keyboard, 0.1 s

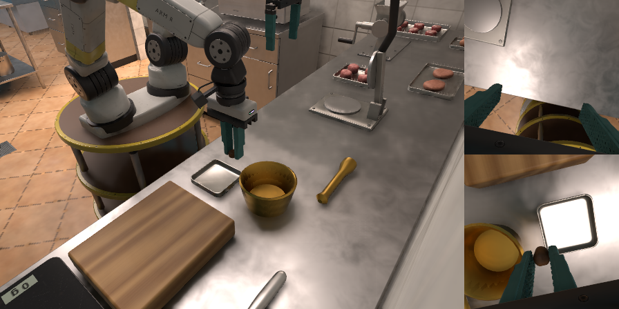R -15 458 605, 1 100 1, -77 0 64, 22. L 134 290 911, 0 100 0, -64 0 -77, 110. Camera 578, -3 61 79, 100 4 0

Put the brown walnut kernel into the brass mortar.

R> d11 r1 s13 x2
